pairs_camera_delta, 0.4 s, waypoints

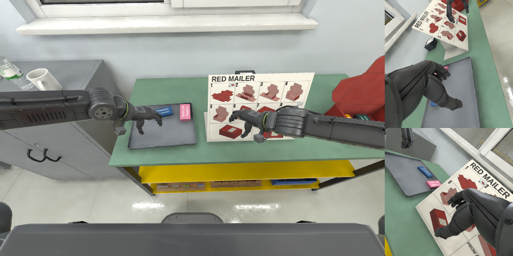R 174 -2 558, -17 48 86, -45 -81 37, 64, tips 13 1 104, 17 78 105, 3 78 105, -11 78 102, -24 80 90. L -161 -1 560, 0 58 82, -82 47 -33, 62, tips 12 -2 105, 17 -77 105, 3 -76 106, -11 -77 102, -23 -78 91. Base. Head 0 54. Camera 1362, -1 -58 -81

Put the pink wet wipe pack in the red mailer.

R: position x=-7 y=-1 z=+0 rotation rx=+0.0 ry=+0.3 rz=-0.2 thumb thumb_x=+0 thumb_y=+0 thumb_z=+0 index index_x=+0 index_y=+0 index_z=+0 middle middle_x=+0 middle_y=+0 middle_z=+0 ring ring_x=+0 ring_y=+0 ring_z=+0 little little_x=+0 little_y=+0 little_z=+0 | L: position x=-7 y=+0 z=+2 rotation rx=-0.1 ry=+0.3 rz=-0.3 grip=+1 thumb thumb_x=+0 thumb_y=+0 thumb_z=+0 index index_x=+0 index_y=+0 index_z=+0 middle middle_x=+0 middle_y=-1 middle_z=+0 ring ring_x=+0 ring_y=-1 ring_z=+0 little little_x=+0 little_y=+0 little_z=+0 | base forward=+20 left=+91 turn_left=-6.2 | head pan=-0.1 tilt=+0.0
